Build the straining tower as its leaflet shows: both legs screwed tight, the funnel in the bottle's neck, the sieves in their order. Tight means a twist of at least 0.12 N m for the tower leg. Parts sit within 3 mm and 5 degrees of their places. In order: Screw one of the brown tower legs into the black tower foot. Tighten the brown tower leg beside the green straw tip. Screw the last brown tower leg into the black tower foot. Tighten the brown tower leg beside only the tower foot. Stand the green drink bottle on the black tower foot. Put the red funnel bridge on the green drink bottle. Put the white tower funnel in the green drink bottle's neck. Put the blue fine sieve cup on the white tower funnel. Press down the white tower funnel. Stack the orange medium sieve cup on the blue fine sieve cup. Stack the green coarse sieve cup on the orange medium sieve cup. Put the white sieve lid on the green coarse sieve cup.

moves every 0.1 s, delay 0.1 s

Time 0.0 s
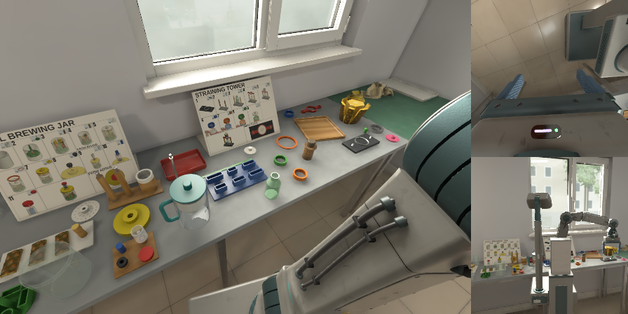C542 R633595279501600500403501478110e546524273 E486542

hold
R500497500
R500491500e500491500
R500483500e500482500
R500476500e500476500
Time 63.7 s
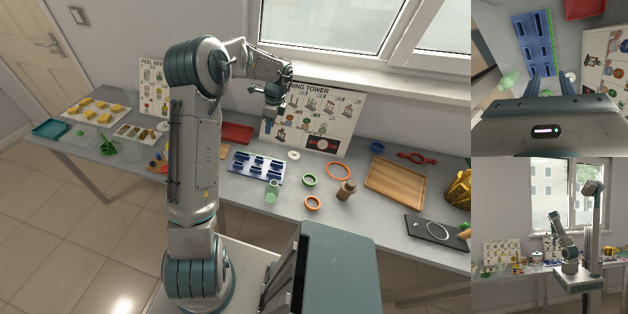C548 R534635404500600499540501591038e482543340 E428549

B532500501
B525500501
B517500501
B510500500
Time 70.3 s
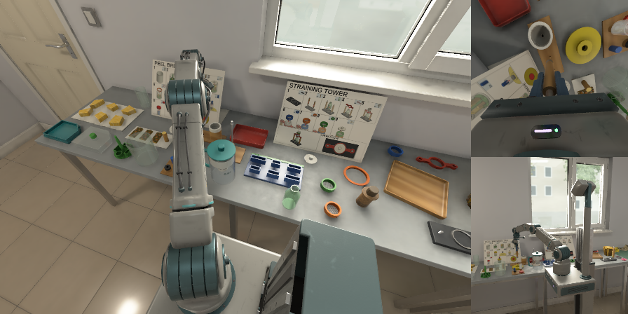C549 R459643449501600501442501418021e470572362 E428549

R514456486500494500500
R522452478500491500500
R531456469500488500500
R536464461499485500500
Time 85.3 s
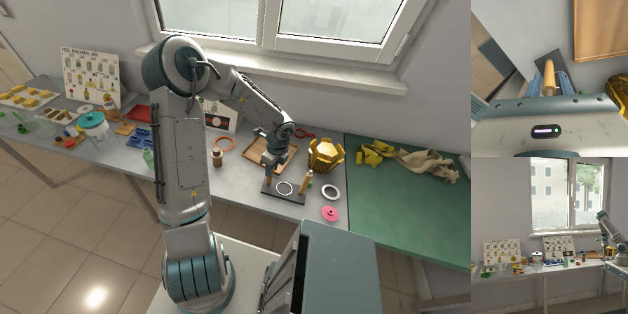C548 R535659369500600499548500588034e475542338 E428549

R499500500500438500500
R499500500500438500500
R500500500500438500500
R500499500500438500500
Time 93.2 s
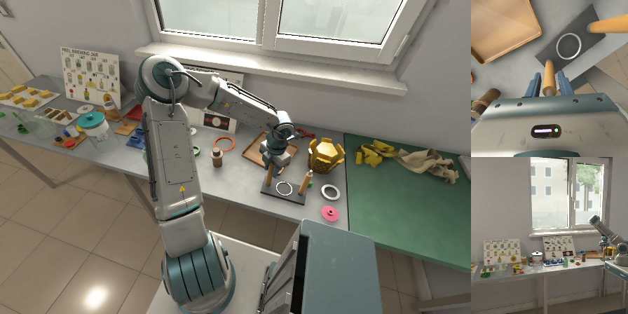C548 R535660369500600500572500431034e463553348 E428549

R500499500500437500500
R500500500500437500500
R500500500500437500500
R500500500500437500500
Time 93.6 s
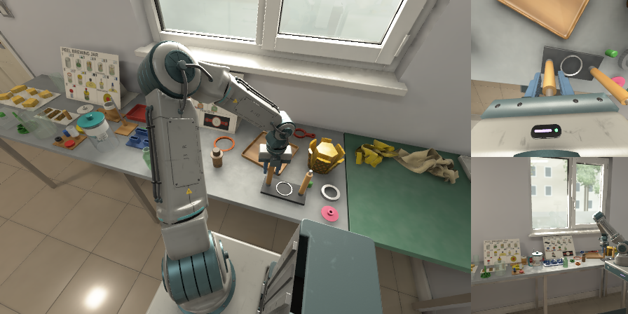C548 R534660369500600500599500512034e471545341 E428549

R500499500500437500500
R500499500500437500500
R500500500500437500500
R500500500500437500500
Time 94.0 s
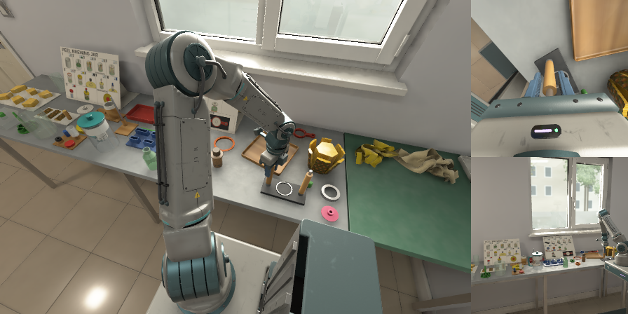C548 R534660369500600500553500585034e480539335 E428549

R500500500500437500500
R500500500500437500500
R500500500500437500500
R500499500500437500500
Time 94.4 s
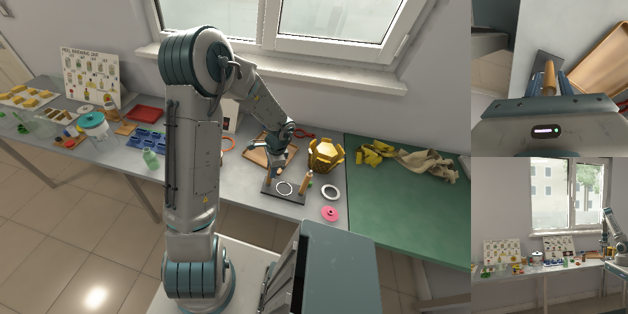C548 R535660368501600500467500594034e488536330 E428549

R500499500500437500500
R500500500500438500500
R500500500500438500500
R500500499500437500500
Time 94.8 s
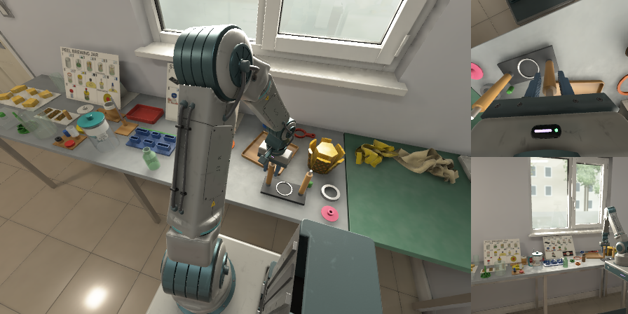C548 R535660369501600500411500545034e493535326 E428549

R500499499500437500500
R500500500500437500500
R500500500500437500500
R500500500500437500500
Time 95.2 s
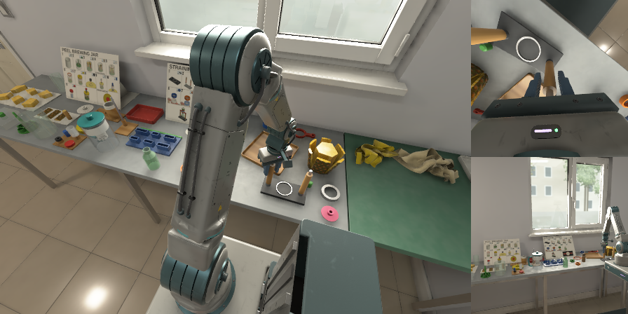C548 R535660369500600501414500449034e501534322 E428549

R500499500500437500500
R500500500500437500500
R500500500500437500500
R500500500500438500500
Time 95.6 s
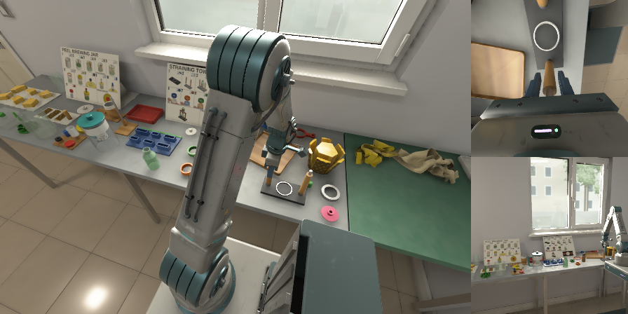C548 R535660369500600500485500401034e507534318 E428549

R500500500500438500500
R500500499501437500500
R500500499501444500500e516502489
R500500499500457500500e519503489
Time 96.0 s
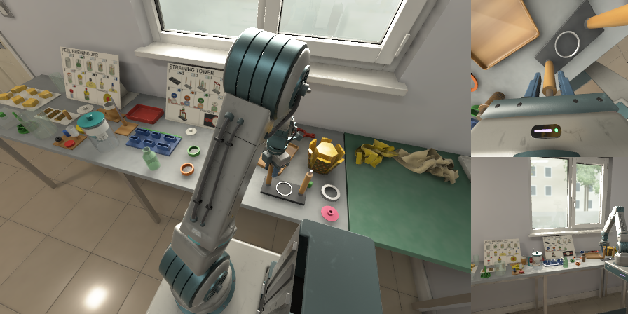C548 R535660369499600500567501426034e512534314 E428549

R500501500500474500500e516504491
R500500501500489500500e509502495
R500500500e502501499
R500499500500500500500
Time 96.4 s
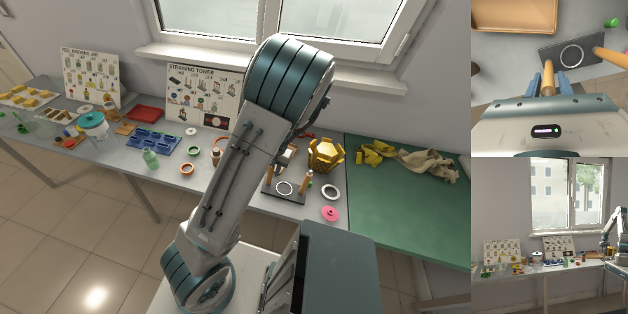C548 R535659369500600500587500451034e517535312 E428549

R500500500
hold
R500500500500500500466
R500500500
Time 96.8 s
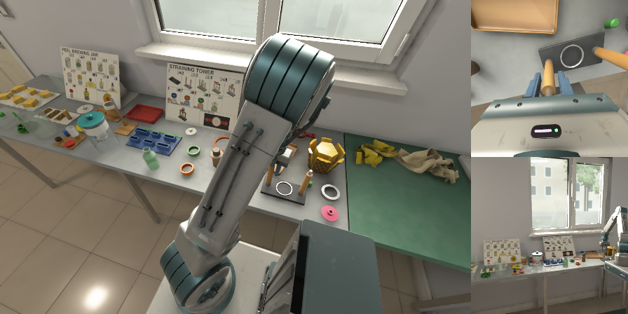C548 R535659369500600500587500451034e517535312 E428549

hold
hold
R501500499500507500500e503500499
R501500499500518500500e503500499
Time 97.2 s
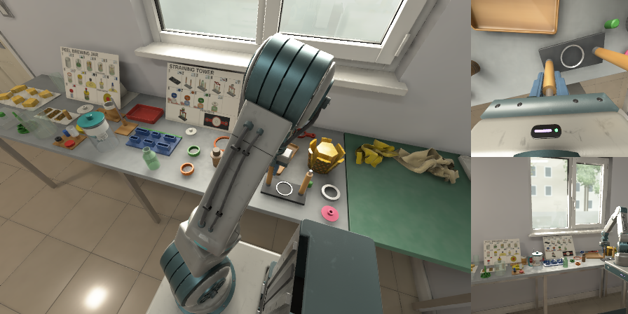C548 R535659369500600500587500451021e517535312 E428549

R500500500500534500500e497500502
R500500500500549500500
R500500500500559500500
R500501500500562500500
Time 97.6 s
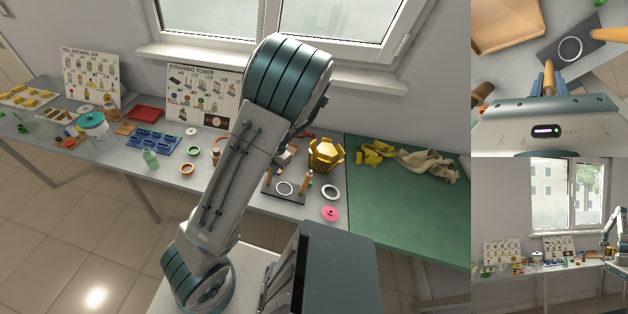C548 R535659369500600500550501413021e514534314 E428549

R500501500500563500500
R500501500500563500500
R500501500500563500500
R500501500500562500500
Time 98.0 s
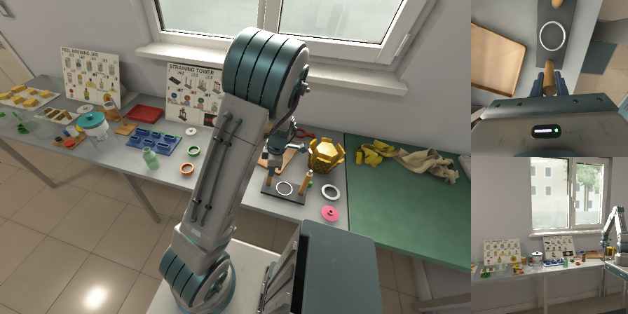C548 R535659369500600501464501407021e507534318 E428549

R500501500500562500500
R500501500500562500500
R500501500500563500500
R500501500500563500500
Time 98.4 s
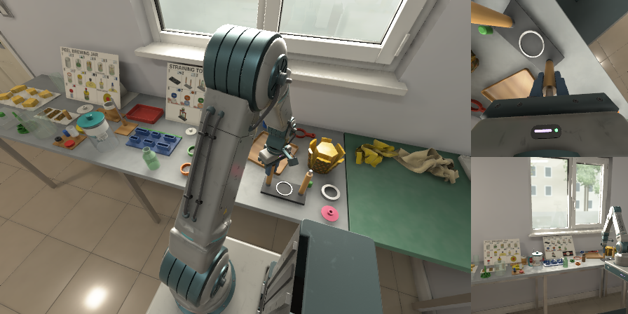C548 R535659369500600500405501468021e501534321 E428549

R500501500500563500500
R500501500500562500500
R500501500500562500500
R500501500500562500500e488502508
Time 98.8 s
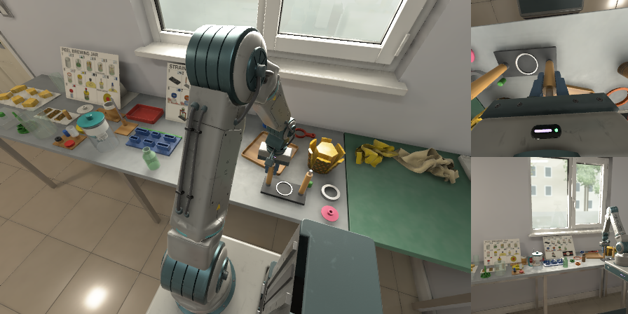C548 R535660369501600500410501543021e496534324 E428549

R501501500500563500500e488503508
R501501499500563500500e486504510
R500501499500563500500
R500501499500562500500
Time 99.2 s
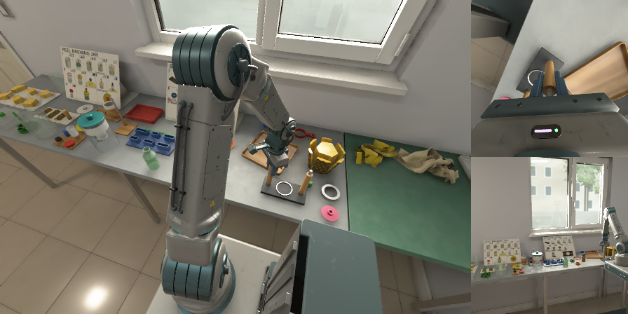C548 R535660368500600500487500599021e489536329 E428549

R501501499500562500500
R501501499500563500500
R501501499500563500500
R500501499500563500500
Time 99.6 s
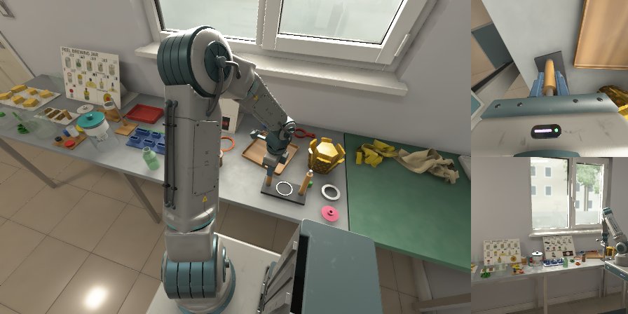C548 R535660368500600500559501580021e483538333 E428549

R500501499500562500500
R500501499500562500500
R500501500500563500500
R500501500500563500500
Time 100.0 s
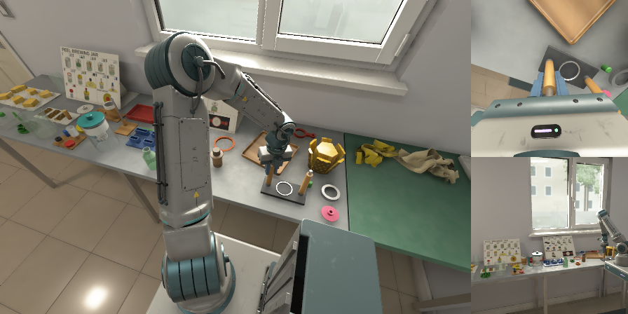C548 R534660369499600500600501494021e473544341 E428549

R501501500500563500500
R500501500500562500500
R500501500500555500500e480521516
R500501500500542500500
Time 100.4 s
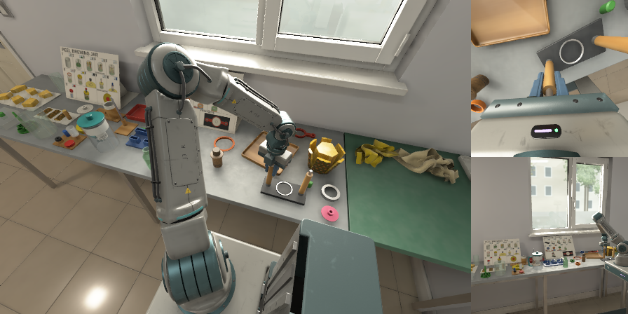C548 R535660369499600501568501426021e466550346 E428549

R500501500500526500500
R500501500500512500500
hold
hold
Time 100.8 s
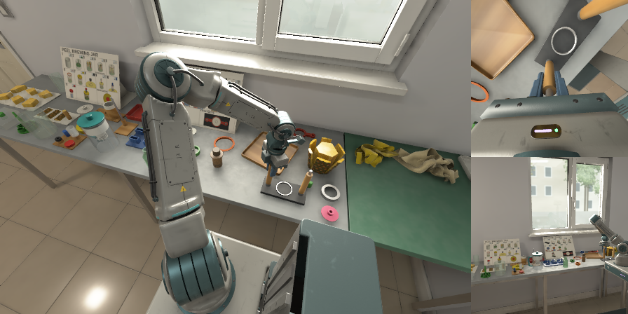C548 R535660369500600501531501405021e462555349 E428549

hold
hold
R500501500500500500515
R500501500500500500513
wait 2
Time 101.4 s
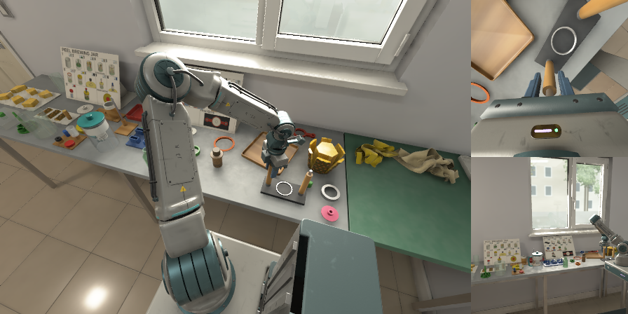C548 R535660369500600501530501405034e462555349 E428549

R500500499500493500500
R500500500500482500500
R500500500500467500500
R500500500500453500500
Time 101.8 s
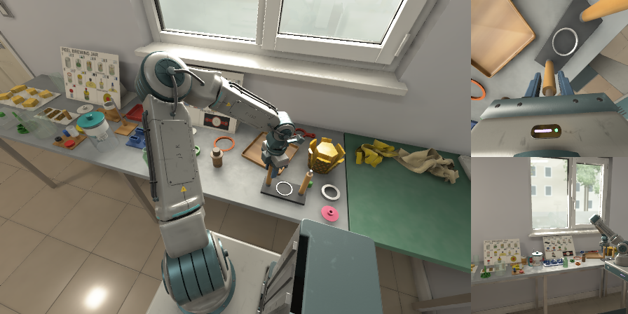C548 R535660369499600501546501411034e464553348 E428549

R500499499500444500500
R501499500500441500500
R501499500500440500500
R501500501500440500500
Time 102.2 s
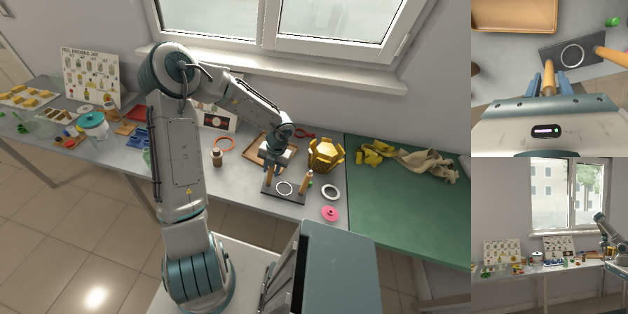C548 R535660369499600500595501469034e471546342 E428549

R500500500500440500500
R499499500501440500500
R499499500501440500500
R500499500500440500500
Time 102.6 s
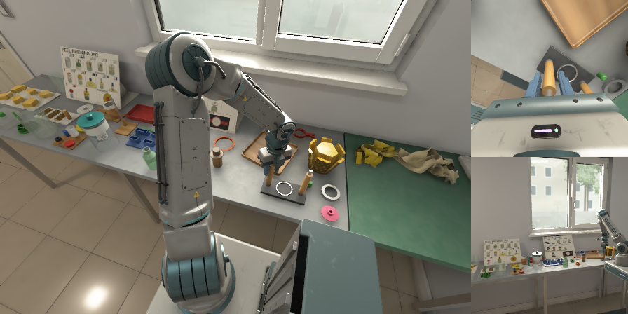C548 R534660369500600500586500551034e479540336 E428549

R500500500500440500500
R500500500500440500500
R500500500500440500500
R500500500500440500500
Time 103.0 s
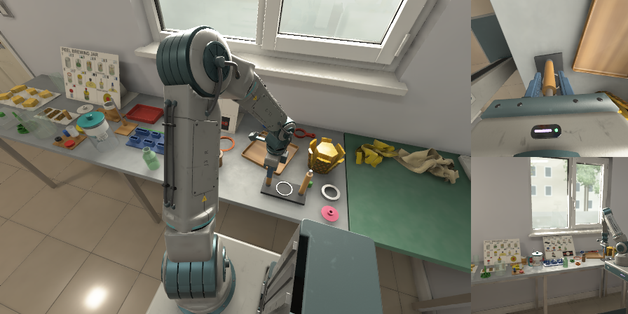C548 R534660368500600500519500598034e486537331 E428549

R500500500500440500500
R500500499500440500500
R500500500500440500500
R500500500500440500500
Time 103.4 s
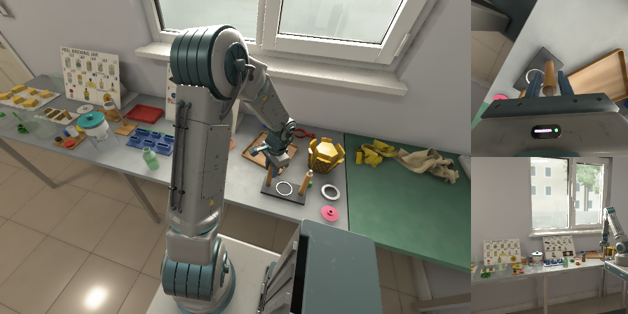C548 R535660368500600500439500579034e493535327 E428549

R500500500500440500500
R499500500500440500500
R499500500500441500500
R500500500500441500500
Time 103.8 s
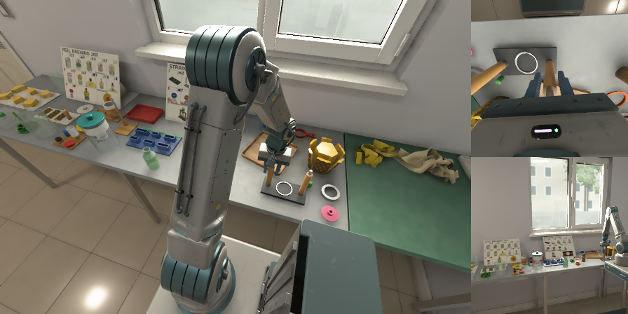C548 R535660369500600500400500507034e499534323 E428549

R500499500500440500500
R500499500500440500500e517499489
R500499500500447500500
R501500499501459500500
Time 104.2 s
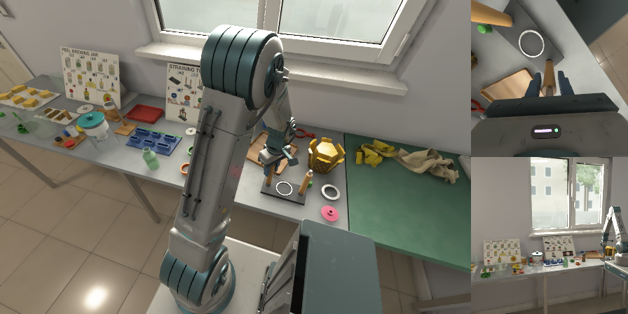C548 R535660369500600500428500431034e505534319 E428549

R500500500501475500500
R499500500500489500500
hold
hold
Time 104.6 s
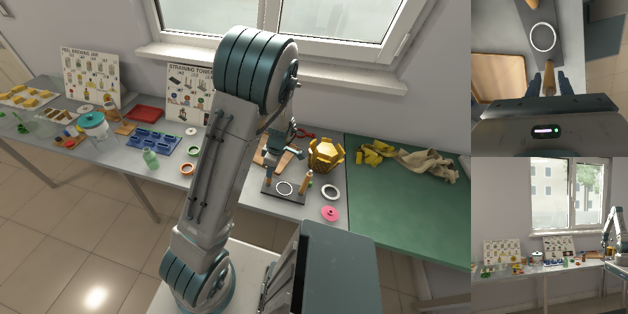C548 R535660369500600501453501412034e507534318 E428549

hold
R500500500500500500466
hold
hold
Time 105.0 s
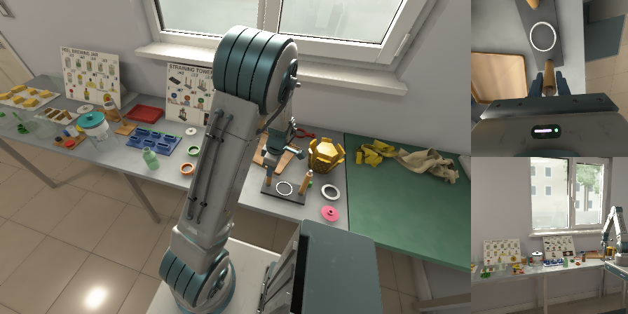C548 R535660369500600501453500412021e507534318 E428549

hold
R500500500500507500500
R500500499500518500500
R500500499500533500500
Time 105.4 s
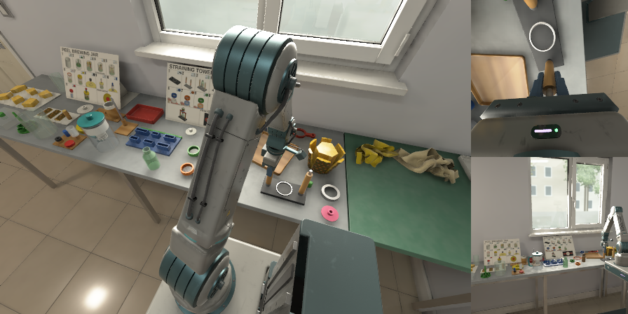C548 R535660369500600501444500417021e506534319 E428549

R500500499500548500500
R500500499500558500500
R500500500500561500500
R500500499500562500500
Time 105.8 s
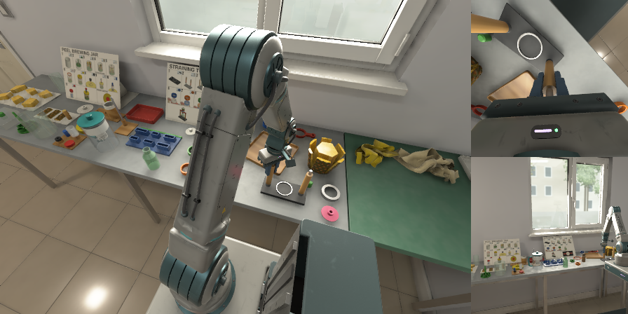C548 R535660369500600501403500477021e501534322 E428549

R500500499500562500500
R500500499500562500500
R501500500500562500500
R501500500500561500500
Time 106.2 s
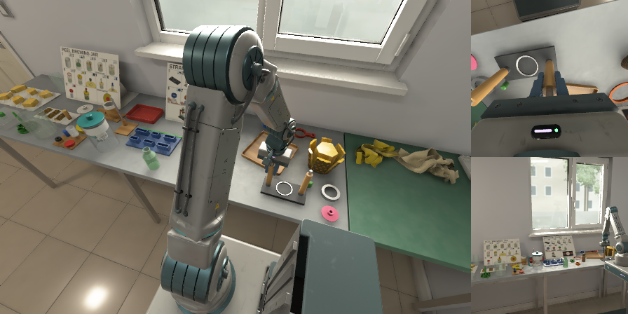C548 R535660368500600500420500560021e494534326 E428549

R500500500500561500500
R500500500500561500500
R501500500500562500500
R501500500500562500500
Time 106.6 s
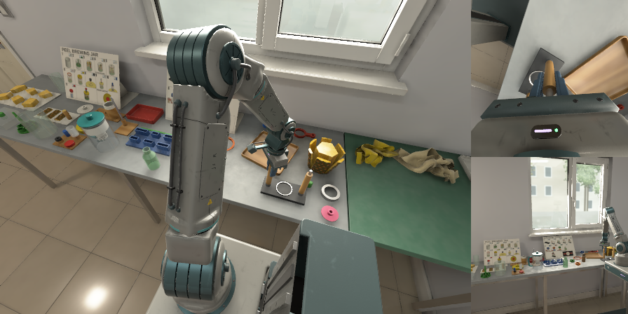C548 R535660368500600500494500600021e487536330 E428549

R500500500500561500500e484506511
R500500500500561500500e484507511
R500499500500562500500
R500499500500562500500
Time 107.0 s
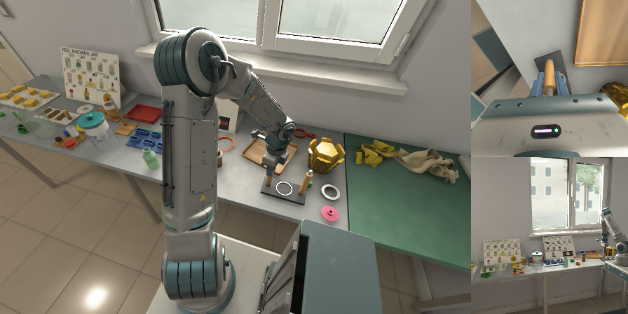C548 R534660368500600499572501569021e480539335 E428549

R500499500500561500500
R500499500500556500500
R500499500500548500500
R501499500500539500500
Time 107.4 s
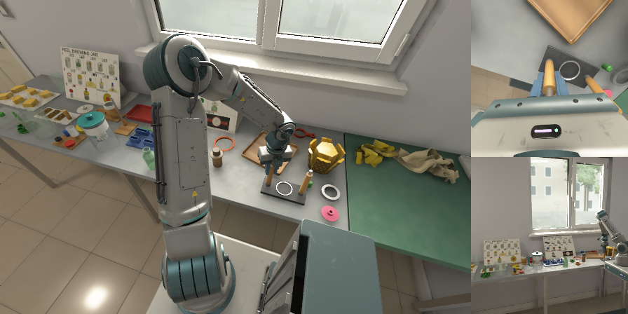C549 R534660369499600500600501506021e474543339 E428549

R501499500500533500500
R500500500500524500500
R500500499500513500500
hold
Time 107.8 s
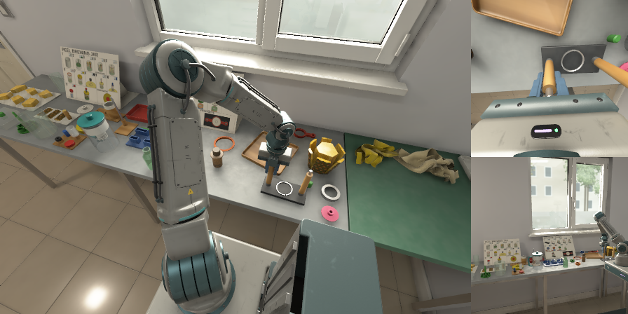C548 R535660369499600500594501466021e470547343 E428549

hold
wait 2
R501500499500501500531
hold
hold
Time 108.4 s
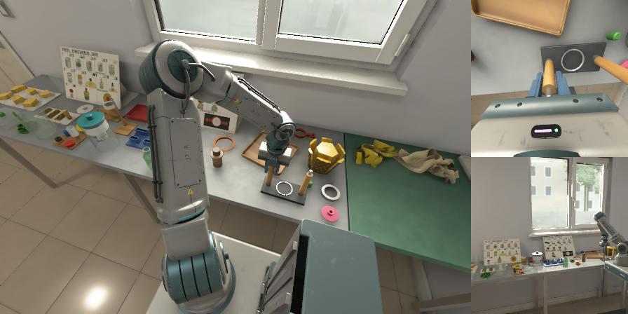C548 R535660369499600500594501465053e470547343 E428549

hold
R499491501
R499477501
R500458502
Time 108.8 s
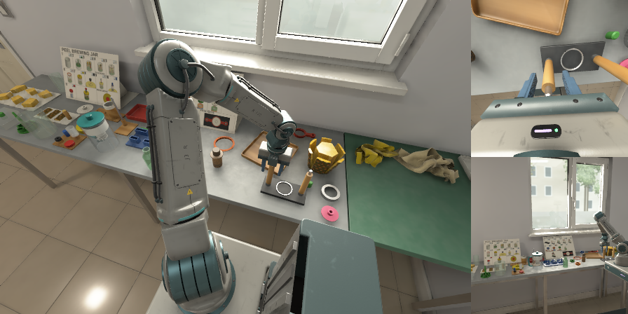C549 R535656369499600500594501465052e469545341 E428549

R501442502
R497438502499498500500
R488446501499495500500
R472465503500489500500
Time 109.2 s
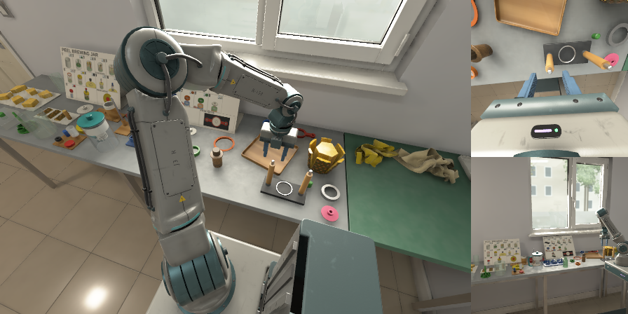C548 R533633370500600500595500468052e464537329 E428549

R454486508500482500500
R440501511499476500500
R433507514499473500500
R432507514500472500500
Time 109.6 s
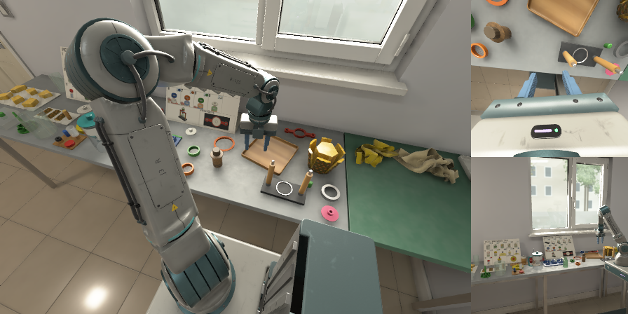C548 R511631374500600500600500497052e455532318 E428549

R431508514500471501500
R431508514500471501500e488497484
R431508515500472501500e488499488
R431508514501473500500
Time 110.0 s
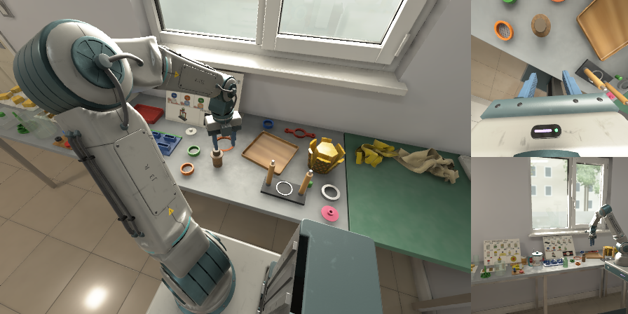C548 R483634380500600500593500537052e449531311 E428549

R430510512500472500500
R430511512500472500500
R430509513500472501500
R429508513500472501500
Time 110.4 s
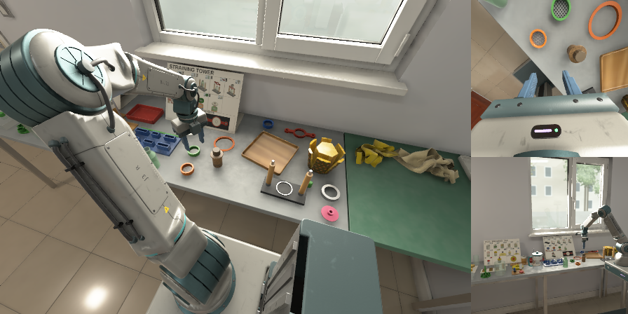C548 R455638385500600500571500570052e441534310 E428549

R430508513500472501500
R431509514500472501500
R431508514500472501500
R434507513500473501500
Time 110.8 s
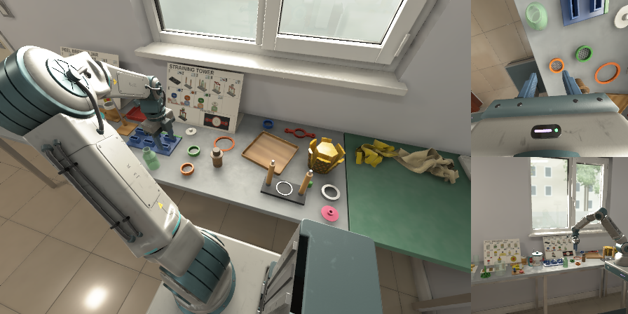C548 R426641391500600499538501592052e432541313 E428549

R439507512500475501500
R452506510501480501500
R468505507501487500500
R483502503500493500500
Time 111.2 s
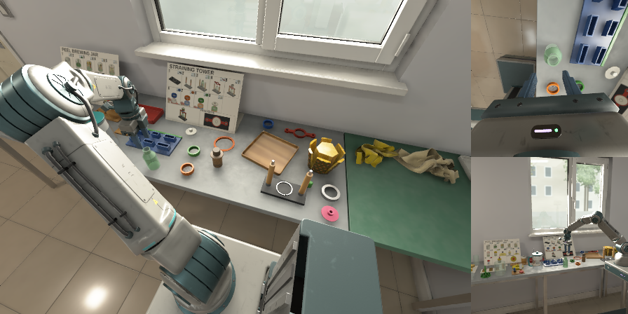C548 R406644395500600499510500599052e425547317 E428549

R492501502500497501500
R498501501500499501500
hold
R500499500
hold
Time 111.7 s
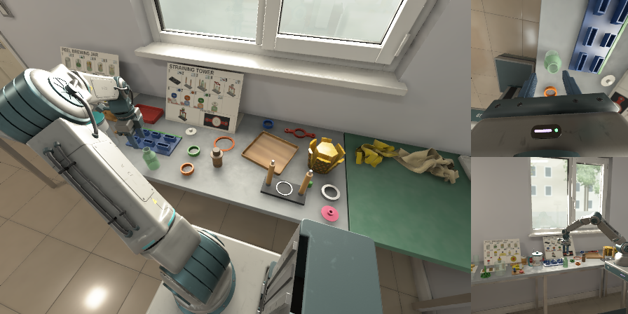C548 R404644395500600499507501600052e424548318 E428549

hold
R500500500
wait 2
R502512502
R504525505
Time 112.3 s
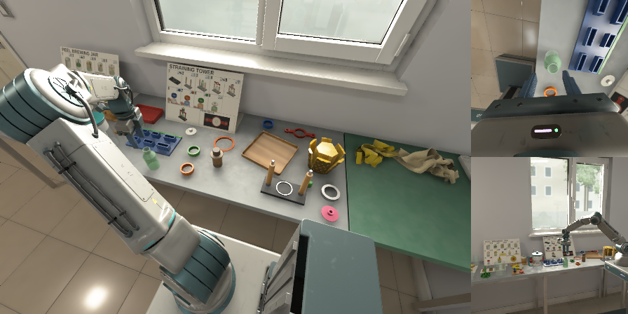C548 R404645396499600499508501600052e424549318 E428549

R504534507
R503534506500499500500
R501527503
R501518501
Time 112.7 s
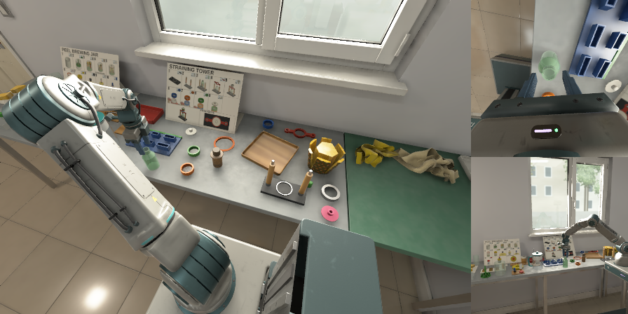C548 R406658398500600499507501600052e422555323 E428549

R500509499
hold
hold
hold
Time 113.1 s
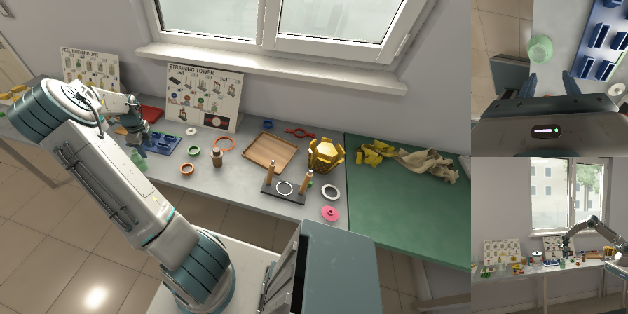C548 R405661398500600499507501600052e421556324 E428549

hold
R492500497
R483500493
R476500492
R476500494
R480500497
